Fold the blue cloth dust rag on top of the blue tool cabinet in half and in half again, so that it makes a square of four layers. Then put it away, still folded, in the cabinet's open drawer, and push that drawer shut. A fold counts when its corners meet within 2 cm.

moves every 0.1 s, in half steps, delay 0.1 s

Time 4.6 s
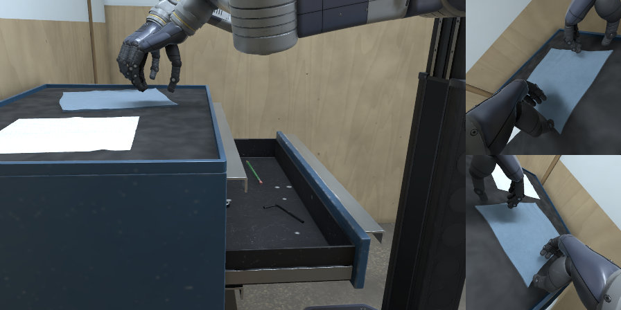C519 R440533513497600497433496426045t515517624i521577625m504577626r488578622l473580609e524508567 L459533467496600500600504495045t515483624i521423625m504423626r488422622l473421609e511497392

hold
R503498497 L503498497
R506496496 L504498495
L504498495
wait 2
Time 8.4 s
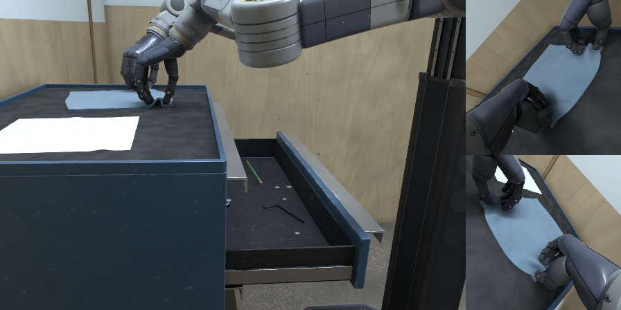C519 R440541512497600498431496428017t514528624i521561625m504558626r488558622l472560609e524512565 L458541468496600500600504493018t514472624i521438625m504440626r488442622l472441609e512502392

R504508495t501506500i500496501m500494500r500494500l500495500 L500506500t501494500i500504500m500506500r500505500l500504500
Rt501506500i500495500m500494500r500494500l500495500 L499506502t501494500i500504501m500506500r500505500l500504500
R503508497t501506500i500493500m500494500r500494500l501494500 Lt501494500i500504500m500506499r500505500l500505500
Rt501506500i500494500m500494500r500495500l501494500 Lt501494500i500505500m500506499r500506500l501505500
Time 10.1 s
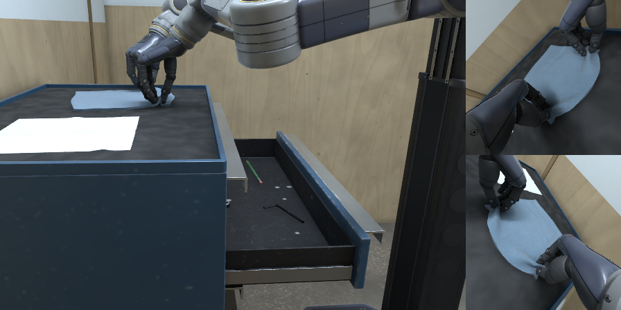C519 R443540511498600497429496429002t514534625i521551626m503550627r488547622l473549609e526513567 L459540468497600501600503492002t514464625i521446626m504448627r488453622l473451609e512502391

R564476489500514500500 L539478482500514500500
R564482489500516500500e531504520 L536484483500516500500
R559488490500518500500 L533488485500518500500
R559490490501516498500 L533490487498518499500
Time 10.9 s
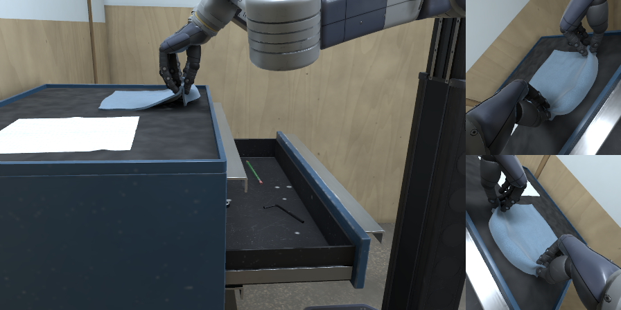C519 R467533507496600497416496446002t513534625i521551626m503550627r488547622l473549609e539517574 L473533462497600501595504470002t515464625i521446626m504448627r488453622l473451609e517501379

R514498497
hold
hold
hold
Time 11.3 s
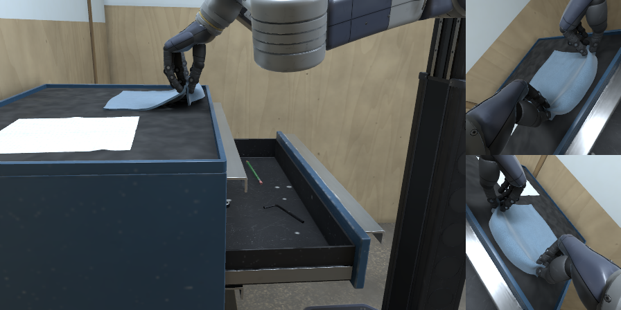C519 R470533507497600498414496450002t513534625i521551626m503550627r488547622l473549609e540517574 L475533461497600501594504467002t515464625i521446626m504448627r488453622l473451609e518501377

hold
R501498498 L501496498
R491490497 L491490497
R479480494 L477480494
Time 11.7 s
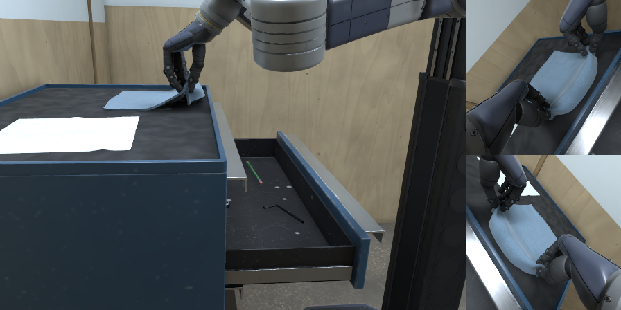C519 R470532507497600498414496449002t513534625i521551626m503550627r488547622l473549609e540517574 L475532461497600501594503467002t515464625i521446626m504448627r488453622l473451609e518501377

R465470491 L462470492500502500500
R457464490e457462490 L452464491
R450468490501502503500 L446468491501502503500
R448478491501504503500 L443480492501504503500
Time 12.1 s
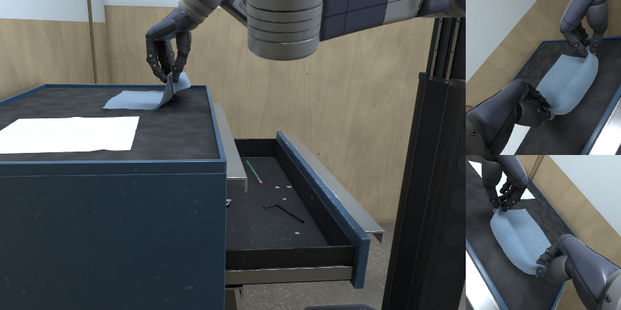C519 R461526505497600498414497449002t513534625i521551626m503550627r488547622l473549609e533511572 L465526460497600501594503466002t515464625i521446626m504448627r488453622l473451609e517498378

R453504493499504502500 L445504493
R459526495499506502500 L449526494500506500500e497506509
R467540496 L461542496
R477542498500504500500 L473542498
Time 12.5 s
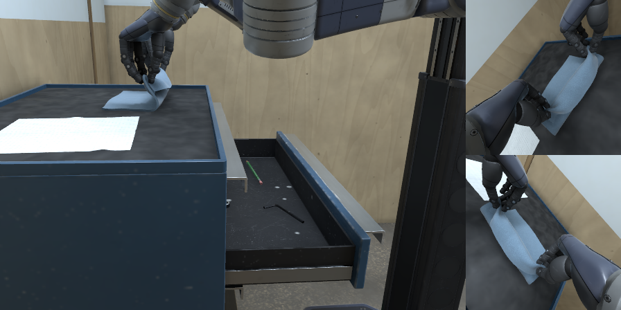C519 R451529504497600498412496453002t513534625i521551626m503550627r488547622l473549609e526509569 L453529459497600501593503463002t515464625i521446626m504448627r488453622l473451609e515497380

R488536498 L487536500501502503500
R497528497e503510497 L496528499
R503514499 L501514496
hold
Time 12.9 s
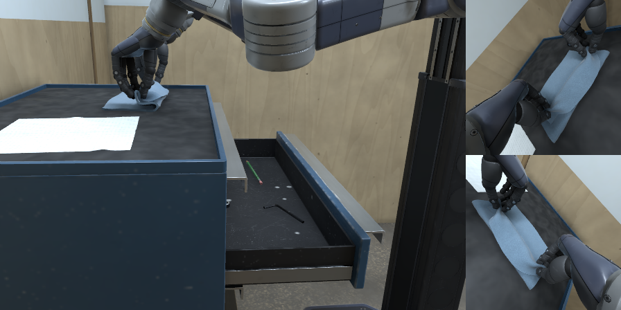C519 R448536504497600498411496454002t513534625i521551626m503550627r488547622l473549609e526513567 L450536459496600502592504461002t515464625i521446626m504448627r488453622l473451609e516501381

hold
hold
Ri500493497l499500500 Lt501485495m500506497
Rt502506498i500502500m500504499r499509501l497508502 Lt501495498i500499499m500497499r499491501l497491502
Rt502489500i500520502m500520501r498525502l497523503 Lt500513500i500483501m500485500r499476502l496479503
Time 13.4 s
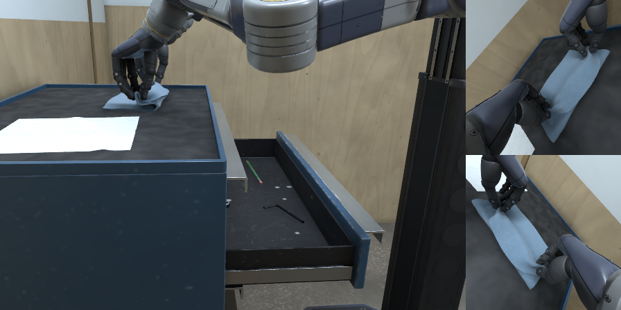C519 R448536504497600498411496454001t513534625i521550625m503550627r487547622l472549609e527513567 L450536459496600502592504462002t515464625i521446626m504448627r488453622l473451609e516502381

Rt502477499i500533500m501528499r499531501l499532501 Lt500525500i500474500m500472501r498469500l498469501
Rt501475499i500530499m501529499r500528499l502528498 Lt500528499i500477499m500472499r500472499l501474499
Rt500483499i500519497r502515498 Lt500518499i500483498r501483498l502484498
Rt500494499i500507499r501508498l502508498 Lt500507499i500492499l502491498
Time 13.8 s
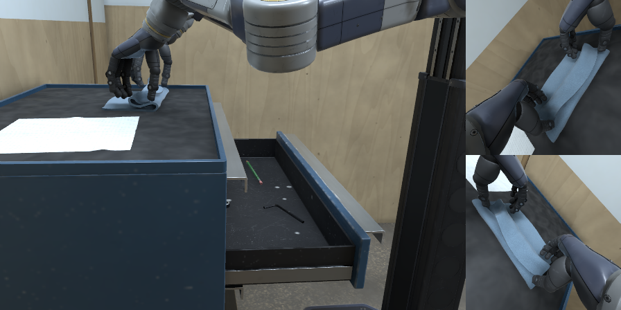C519 R448536504497600498411496454052t515513625i521580626m504580626r486580623l471582611e527513567 L450536459496600502592504462051t515487625i521422626m504420626r486420622l470420611e516502381

Rr501503499 Ll502495499
hold
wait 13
R501500498 L500500500
R491502495 L491502501
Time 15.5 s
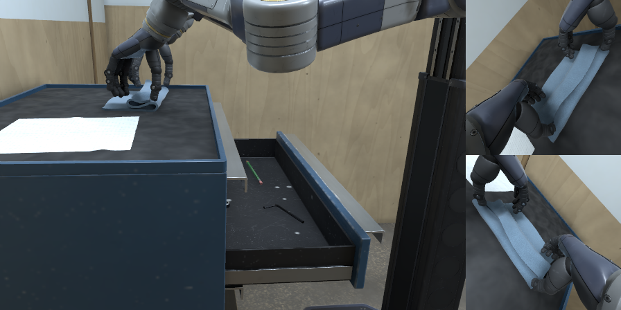C519 R448536504497600498411496454060t515510624i521584625m504585625r488585622l472587609e527513567 L450536459496600502592504462060t515491624i521416625m504416625r487415622l473413609e516502381

R479504492 L479504505
R466504489 L464504506
R454506487 L455504507
R448504489 L450504503e484484532
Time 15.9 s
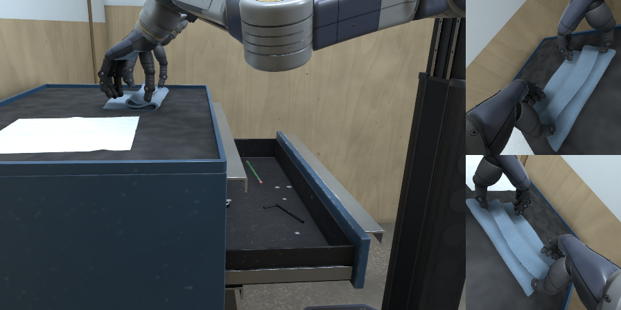C519 R444537502497600498411496454060t515509624i521584625m504585625r488585622l472587609e524512565 L445537460496600502592504462060t515491624i521416625m504416625r487415622l473413609e515502384

R449500494 L449502500e486486533
R449496494501502503500 L449498500e485490539
R449492494 L449492498500500500500e487486540
R453480495 L454480498
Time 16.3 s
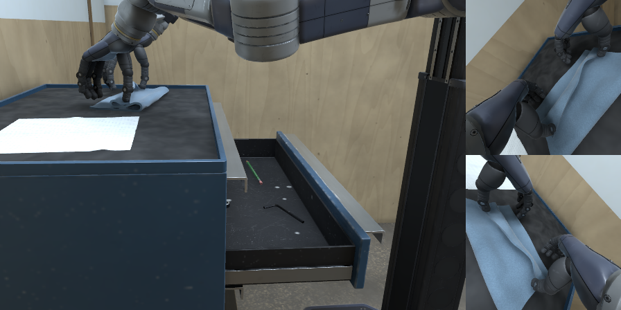C519 R432538501497600498411496454060t515509624i521584625m504585625r488585622l472587609e517509559 L433538461497600502592504461060t515491624i521416625m504416625r487415622l473413609e512499391

R463466495 L463466497
R484450492 L479450492
R500442489500498500500 L498440482
R509456486500488500500e489476494 L519452460499498502500
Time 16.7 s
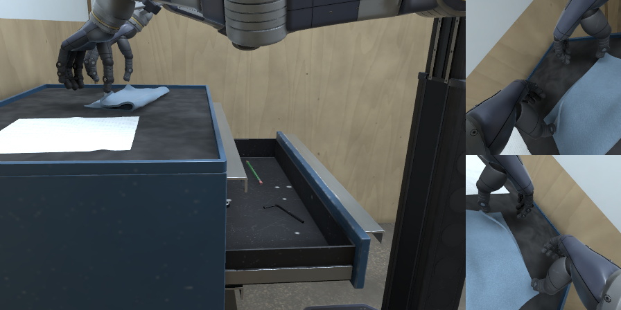C519 R423531500496600498411496454060t515510624i521584625m504585625r488585622l472587609e511503554 L425531460497600501592503462060t515491624i521416625m504416625r487415622l473413609e509494398

R510478489500478500500e493486495 L533468440
R510490489500476500500e496496494 L539482429
R513494488500476500500e498500495 L540486427
R515494488500476500500 L541488424501498498500e530506430
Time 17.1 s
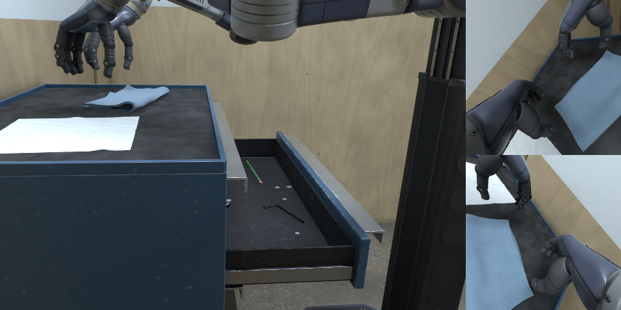C519 R425525497497600498419496441060t515510624i521584625m504585625r488585622l472587609e510500553 L431523447496600501593504462060t515491624i521416625m504416625r487415622l473413609e514493382

R514494490499476502500 L543488424e534502431
R516494487499476502500 L543486424500498500500
R516496485500476500500 L544486422
R516496485500474500500 L542486420
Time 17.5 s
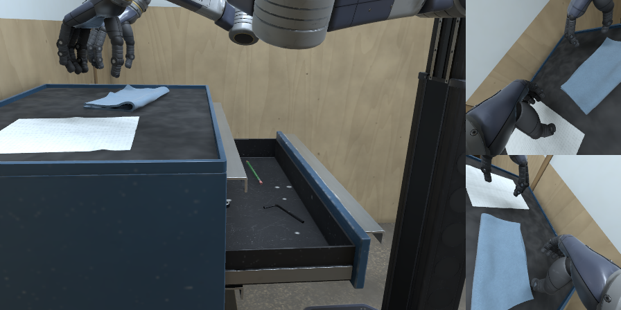C519 R427524495497600497430496429060t515510624i521584625m504585625r488585622l472587609e509500553 L439521432496600501593504464060t515491624i521416625m504416625r487415622l473413609e520494371

R516496485500474500500 L543486418501498498500
R518496485500474500500 L545486419e549506448
R518496485500474500500 L548486417e553504449
R518498485500472500500 L548486416e553504454
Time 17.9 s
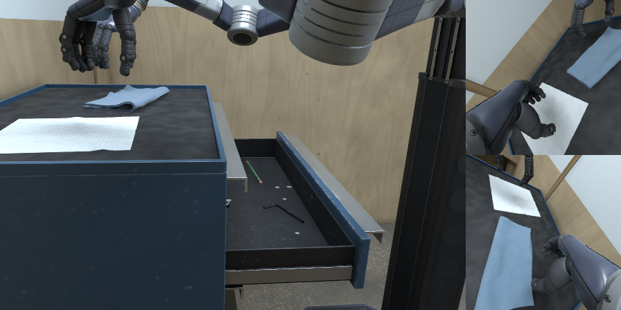C519 R431524492497600497445496417060t515510624i521584625m504585625r488585622l472587609e508500550 L448518415496600502594504465060t515491624i521416625m504416625r487415622l473413609e531497358

R519500484500472500500 L549486414499498497500
R520500482500476500500 L547488413
R522502480500478500500 L547490413499502497500
R522506480501478498500 L548492411
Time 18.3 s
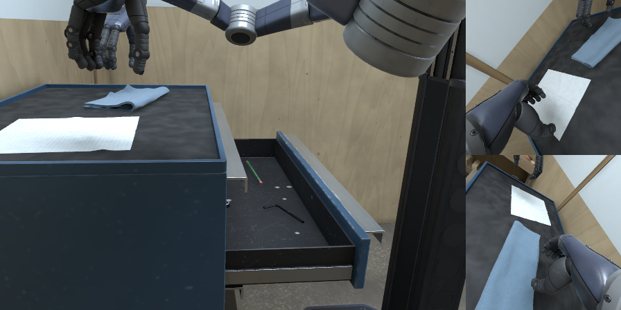C519 R434524488498600496463496407060t515510624i521584625m504585625r488585622l472587609e507500548 L458515396496600501594504466060t515491624i521416625m504416625r487415622l473413609e544499348

R522508480500478500500 L550492412499502497500e559506473
R522508480500480500500 L550492412499502497500e556500476
R524508481500480500500 L550492412499504497500e552502481
R523510483500478500500 L550492412e548506486
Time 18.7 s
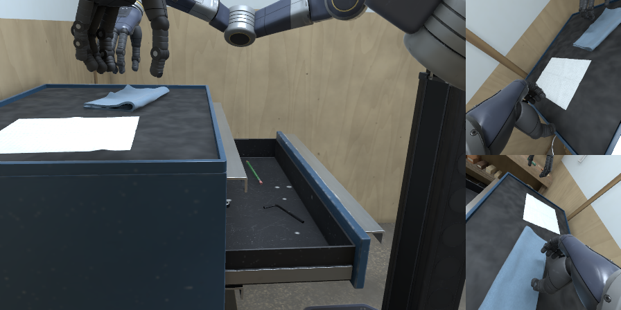C519 R439526483499600496480496402060t515510624i521584625m504585625r488585622l472587609e506501545 L470513374498600500593502464060t515491624i521416625m504416625r487415622l473413609e560501341

R521510482500478500500 L547492413499502497500e543500488
R521508484500482500500 L544492420499502497500e536496490
R518508485500484500500 L539492429499502497500e531494492
R515506488500486500500 L531494445
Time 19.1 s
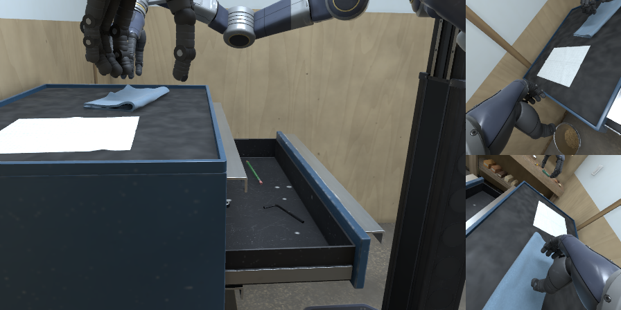C519 R444528479499600496495496400060t515510624i521584625m504585625r488585622l472587609e505502542 L480512355499600500592501462060t515491624i521416625m504416625r487415622l473413609e569501339

R511504493500490500500 L523494462
R507502498 L513498481
hold
hold
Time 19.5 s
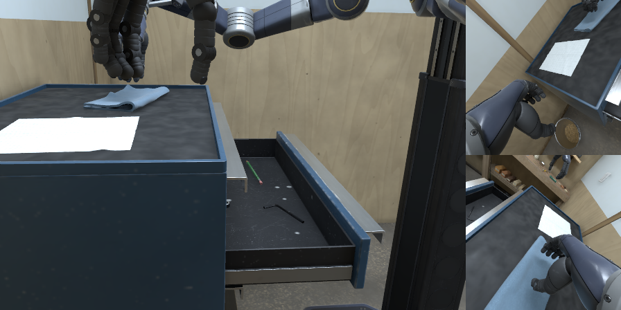C519 R445529477500600497502497400060t515510624i521584625m504585625r488585622l472587609e505502541 L484512348499600500592501462060t515491624i521416625m504416625r487415622l473413609e572501338

hold
hold
L503498503500502500500
R502500505 L502498507
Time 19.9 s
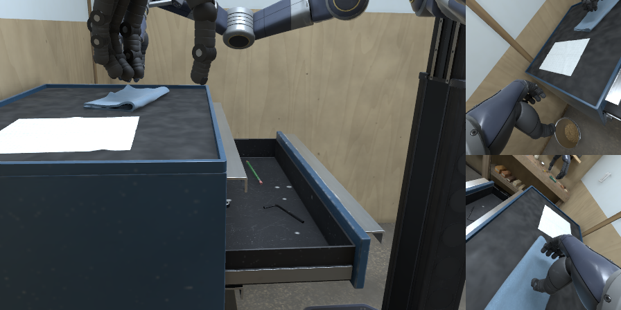C519 R445529477500600497501497400060t515510624i521584625m504585625r488585622l472587609e505502541 L484512348500600500592500462060t515491624i521416625m504416625r487415622l473413609e572501338

hold
hold
hold
R493506502500510500500
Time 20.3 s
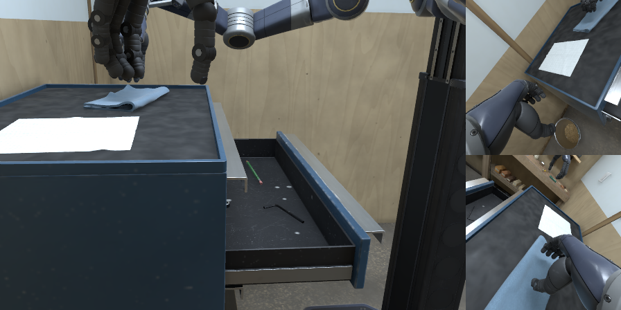C519 R445529478500600497501497400060t515510624i521584625m504585625r488585622l472587609e505503542 L483512348500600500592500461060t515491624i521416625m504416625r487415622l473413609e571501339

R482516502498520499500
R478524502498526499500
R477530504498526499500
R486534503500518500500e505512504
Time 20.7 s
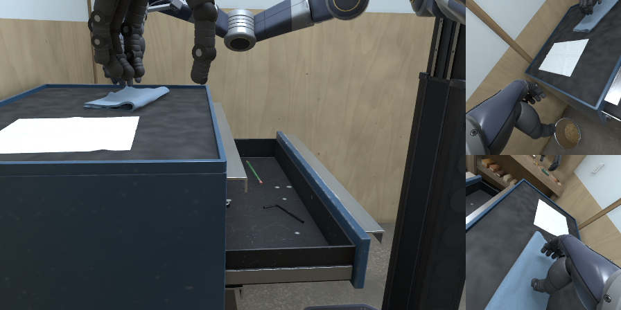C519 R442532478500600496489496401060t515510624i521584625m504585625r488585622l472587609e505505542 L483512348500600500592500461060t515491624i521416625m504416625r487415622l473413609e571501339

R495534502
R499526502
R501518503
R504510501
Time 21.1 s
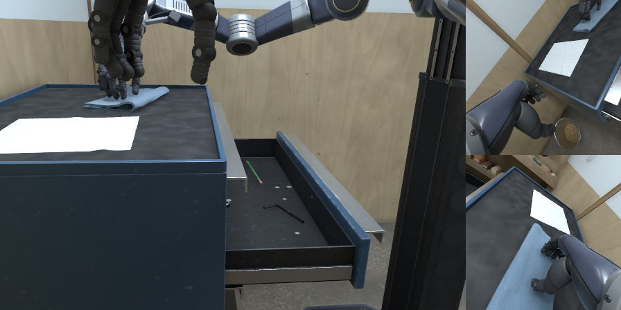C519 R439539478500600496481496402060t515510624i521584625m504585625r488585622l472587609e507507542 L483512348500600500592500461060t515491624i521416625m504416625r487415622l473413609e571501338

Rt500500501
R501504503
R501504503
Rt500505500i500496500m500496500r500496500l500496500
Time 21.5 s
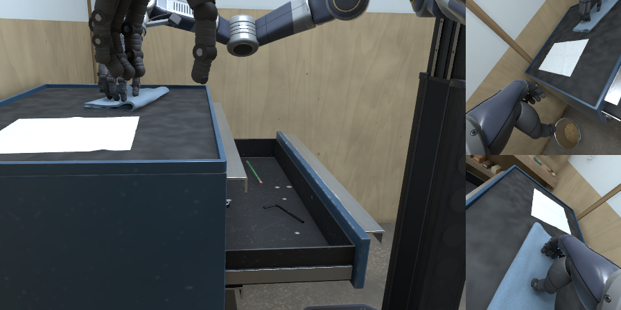C519 R439540478499600496481496402060t515509624i521584625m504584625r488585622l472587609e507508542 L484512348500600500592500461060t515491624i521416625m504416625r487415622l473413609e571501338

R502504505t500504500i500495500m500495500r500495500
R504506508i500495500m500495500r500495500l500496500
R504506508t500504500i500495500m500495500r500495500l500496500
R504506508t500504500i500495500m500495500r500495500l500496500
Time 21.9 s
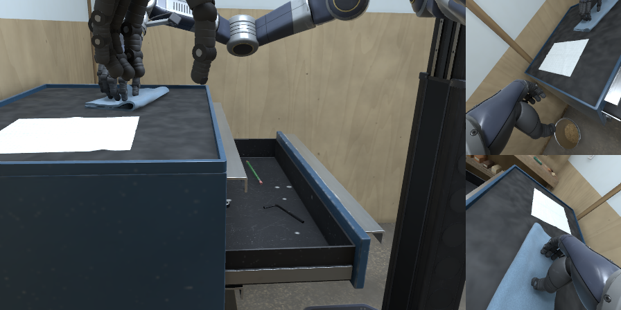C519 R439540478499600496481496402054t515511625i521580625m504580625r488580622l472583609e507508542 L484512348500600500592500461060t515491624i521416625m504416625r487415622l473413609e571501338

R504506508t500504500i500495500m500495500r500495500l500496500
R504506508t500504500i500495500m500495500r500495500l500496500
R504506508t500504500i500495500m500495500r500495500l500496500
R504506508t500504500i500495500m500495500r500495500l500496500
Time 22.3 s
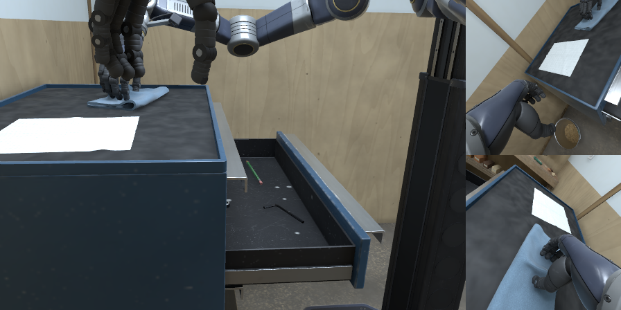C519 R440540479499600496481496402045t515515624i521575625m504575625r488574622l472578609e507508543 L484512348500600500592500461060t515491624i521416625m504416625r487415622l473413609e571501338

R504506508t500504500i500495500m500495500r500495500l500496500
Rt500504500i500494500m500495500r500495500l500495500
R504508508t500504500i500494500m500495500r500495500l500495500
R504508508t500505500i500494500m500495500r500495500l500495500
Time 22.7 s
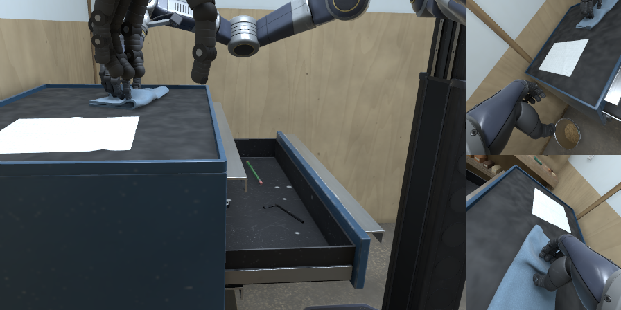C519 R440540480499600496481496402035t515519624i521569626m504569625r488568622l472573609e507508544 L484512348500600500592500461060t515491624i521416625m504416625r487415622l473413609e571501338

R504506508i500494500m500495500r500495500l500495500 L501498503
R504506508t500505500i500494500m500495500r500495500l500494500
R504508508t500505500i500493500m500495500r500495500l500494500
R504508508t500505500i500493499m500495500r500495500l500494500
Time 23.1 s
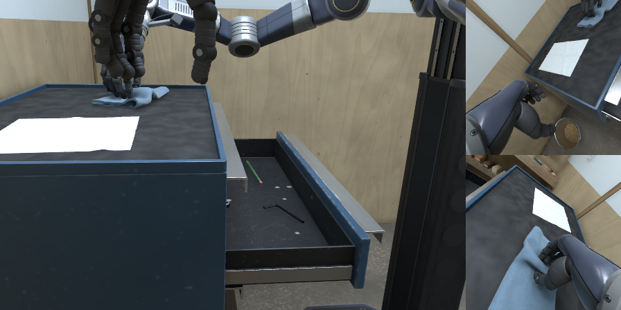C519 R440540481499600496481496402025t515523624i521563626m504563625r488562622l472566609e508509544 L484512348500600500592500461060t515491624i521416625m504416625r487415622l473413609e571501338

R504508508t500505500i500493499m500495500r500495500l501494500
R504508508t500506500i500493499m500495500r500495500l501494500
Rt500506500m500495500r500495500l500494500
Rt500507500i500494500m500494500r500495500l500494500
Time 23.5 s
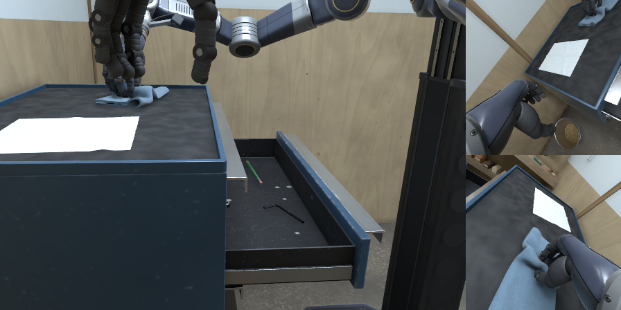C519 R440540482499600496481496402016t515527625i521557626m504558626r488556622l473559610e508509545 L484512348500600500592500461060t515491624i521416625m504416625r487415622l473413609e571501338

Rt500503500i499494500m500494500r500495500l500494500
Ri499493498m500494499r500494500l500494500
Ri500493498m500493499
Rt500507499i500496499m500497499
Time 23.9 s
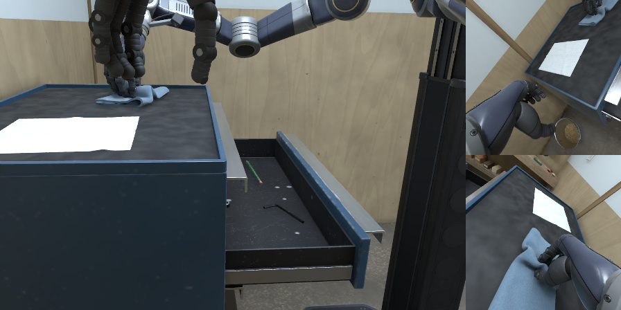C519 R440540482499600496481496402010t515527625i521552626m504553626r488550622l472551610e508509545 L484512348500600500592500461060t515491624i521416625m504416625r487415622l473413609e571501338

Rt500512498i500496499m500498499
Rt500517496i499493497m500497497
Rt501519495i499491496m500495497
hold
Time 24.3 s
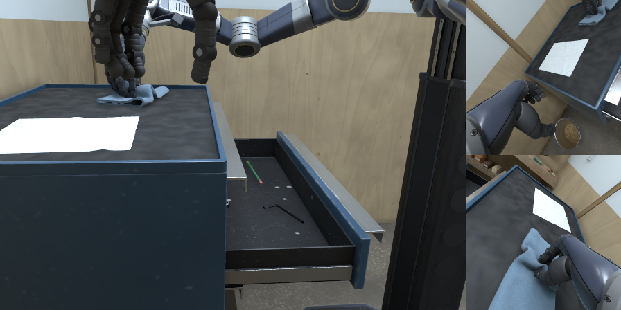C519 R440540482499600496481496402008t515528625i521551626m504552626r488547622l472549610e508509545 L484512348500600500592500461060t515491624i521416625m504416625r487415622l473413609e571501338

hold
hold
R502494501
R501478498498500499500
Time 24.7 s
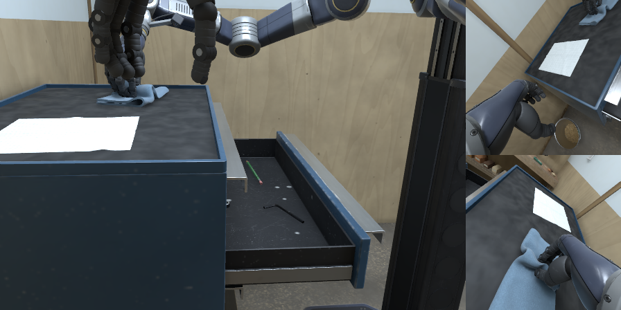C519 R440540483499600496481496402007t516529625i522551626m504552625r488547622l472549610e508509545 L484512348500600500592500461060t515491624i521416625m504416625r487415622l473413609e571501338

R502456494496500500500
R503436492493500502500
R500426487489500502500
R499422480486500503500
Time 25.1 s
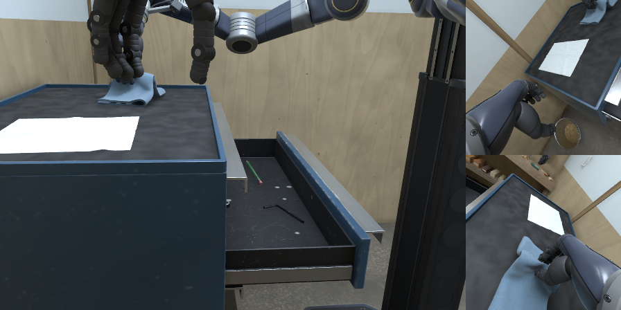C519 R440530481499600493481492402006t516530625i522551626m504552626r488547622l472549610e507506545 L483512348500600500592500461060t515491624i521416625m504416625r487415622l473413609e571501338

R496424475482502502500e490474492
R496432477480502503500e493480495
R499460491472502507500
R505490508466502506500
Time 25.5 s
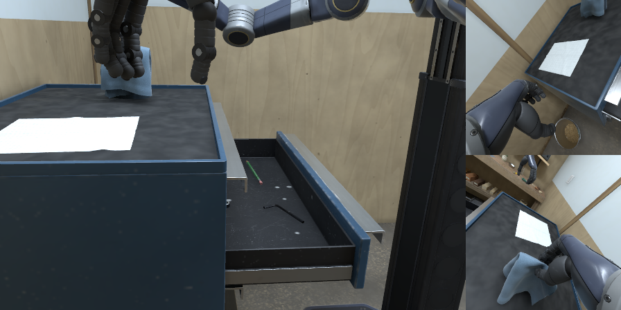C519 R439514475496598479480478404006t515530625i522551626m504552626r488547622l472549610e505501544 L483512348500600500592500461060t515491624i521416625m504416625r487415622l473413609e571501338

R508518531463504508500
R511534545465504508500
R514538554475502505500
R515534557486502503500
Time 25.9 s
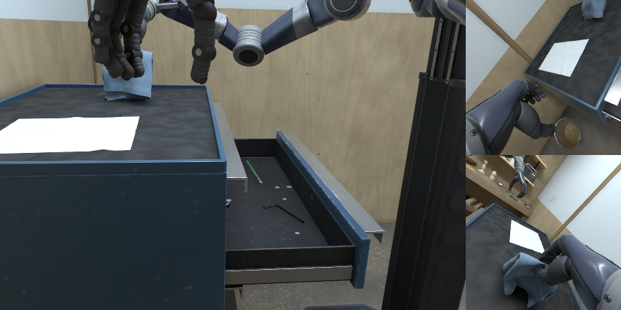C519 R440519482490588453480452415005t515531625i522551626m504552626r488547622l472549610e515518549 L483511349500600500592500461060t515491624i521416625m504416625r487415622l473413609e571501338

R517532558490502503500
R518532560491502501500e533526521
R516532559491500501500e529520519
R515536557490500503500
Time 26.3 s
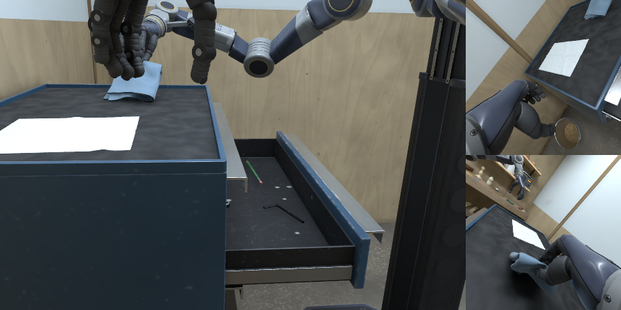C519 R443525493488585448479447418005t515531625i522551626m504552626r488547622l472549610e521523553 L483512348500600500592500461060t515491624i521416625m504416625r487415622l473413609e571501338

R514534548490500503500
R513530541491500501500
R510522531493500502500
R506516524
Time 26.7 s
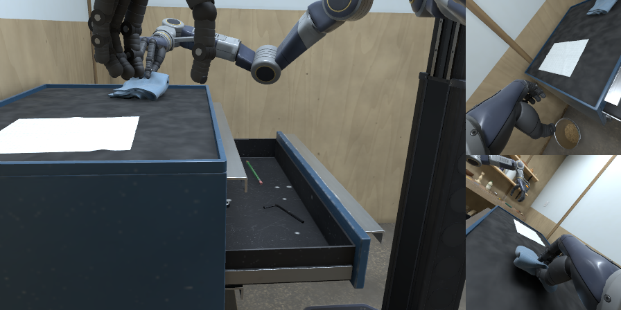C519 R445532503486580442480441422005t515532625i522551626m504552626r488547622l472549610e527529554 L483512349500600500592500461060t515491624i521416625m504416625r487415622l473413609e571501338

hold
R503502503
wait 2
Rt501511497i499494498m500499499r499503500l499503500
Rt500498500i500510502m500512501r499515502l497514502
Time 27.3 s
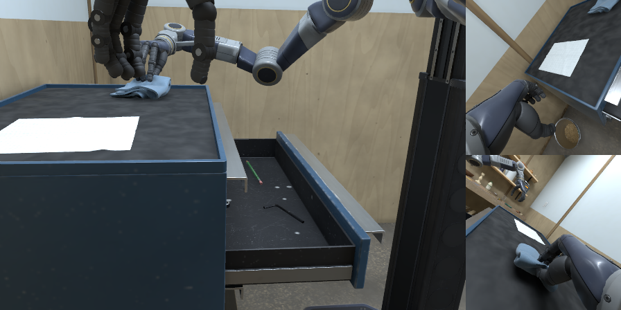C519 R446534505486580442481440422005t515532625i522551626m504552626r488547622l472549610e528530555 L483512349500600500592500461060t515491624i521416625m504416625r487415622l473413609e571501338

Rt500483500i500526501m500526501r499531501l498528502
Rt500478500i499530500m500528500r500530501l501531500
Rt500479499i499524498m500519499r501518499l502521499
Rt500490499m500510498r501510498l502510498
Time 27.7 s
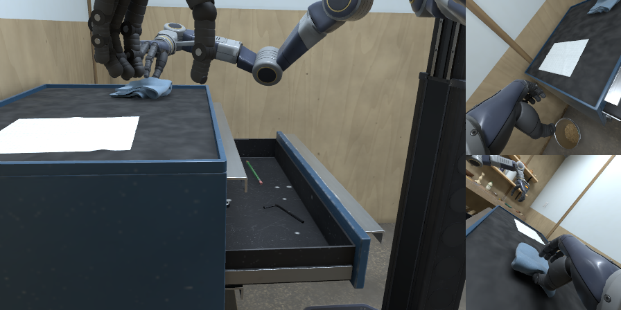C519 R446534505486580442481440422047t515515625i521577627m504578627r487577623l470578611e528530555 L483512349500600500592500461060t515491624i521416625m504416625r487415622l473413609e571501338

Rr501506498l502506498
hold
Rl501503499
hold
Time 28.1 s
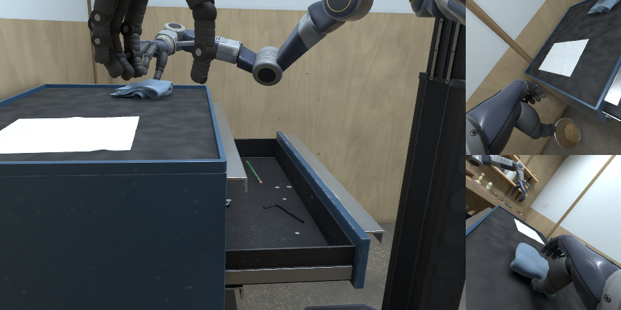C519 R446534505486580442481440422060t515509624i521584625m504584625r488585621l473587609e528530555 L483512349500600500592500461060t515491624i521416625m504416625r487415622l473413609e571501338

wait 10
R502494505503500499500
R504486512507500498500
R505476515516500497500
R506470513525500495500
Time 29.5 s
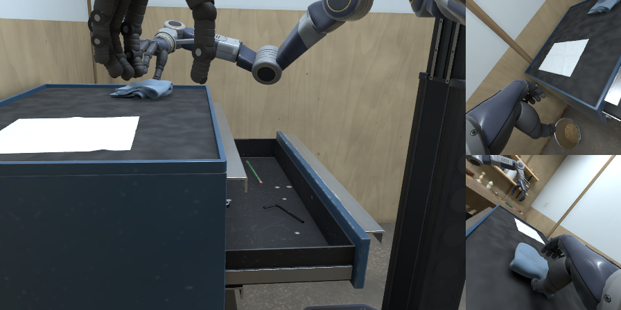C519 R446533506486582444480442421060t515509624i521584625m504584625r488585621l473587609e528528556 L483512349500600500592500461060t515491624i521416625m504416625r487415622l473413609e571501338

R504472506531500492500
R501482496533500493500
R499490487533498493500e473452509
R499494485535500492500
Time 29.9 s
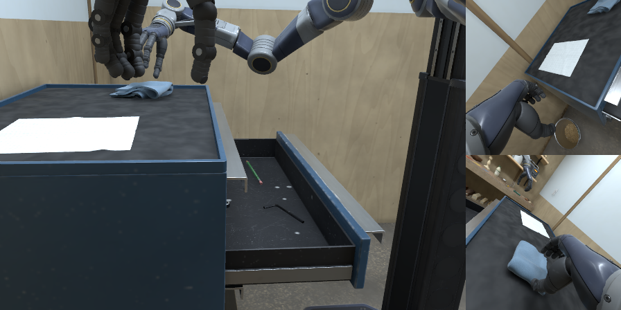C519 R446528508491592463478461410060t515509624i521584625m504584625r488585621l473587609e524521559 L483511349500600500592500461060t515491624i521416625m504416625r487415622l473413609e571501338

R499494485533500491500
R499496485531500492500
R499498487525500495500
R500498489518500496500
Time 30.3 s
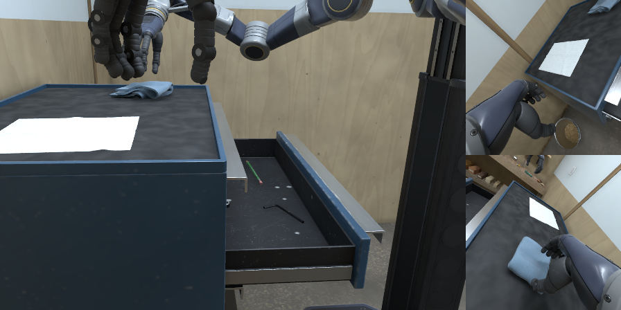C519 R446528505497599487476486404060t515509624i521584625m504584625r488585621l473587609e518511559 L483512349500600500592500461060t515491624i521416625m504416625r487415622l473413609e571501338

R500498496510500497500
R503498499504500500500
hold
hold
